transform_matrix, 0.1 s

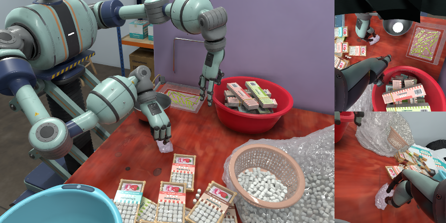R 540 -135 25, -1 1 -100, 81 -59 -1, 0, tips 15 36 124, 22 61 125, 6 35 74, -10 32 70. L 691 62 185, 49 56 -67, 38 56 74, 0, tips 55 -103 75, 27 -144 97, 5 -41 64, -18 -145 97. Camera 816 -736 575, -32 77 -55, 92 39 0
right matrix: 0.589 0.808 -0.006 0.540 0.808 -0.589 0.010 -0.135 0.005 -0.010 -1.000 0.025; gripper: 0.000; thumb: 0.015 0.036 0.124; index: 0.022 0.061 0.125; middle: 0.006 0.035 0.074; ring: -0.010 0.032 0.070
left matrix: -0.786 0.375 0.492 0.691 0.615 0.558 0.557 0.062 -0.066 0.740 -0.669 0.185; gripper: 0.000; thumb: 0.055 -0.103 0.075; index: 0.027 -0.144 0.097; middle: 0.005 -0.041 0.064; ring: -0.018 -0.145 0.097

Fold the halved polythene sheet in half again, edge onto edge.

right matrix: 0.588 0.809 -0.006 0.541 0.809 -0.588 0.010 -0.136 0.005 -0.011 -1.000 0.020; thumb: 0.015 0.035 0.125; index: 0.021 0.061 0.126; ring: -0.010 0.032 0.069
left matrix: -0.786 0.375 0.492 0.691 0.615 0.558 0.557 0.062 -0.065 0.740 -0.669 0.185; index: 0.027 -0.143 0.097; ring: -0.018 -0.144 0.097
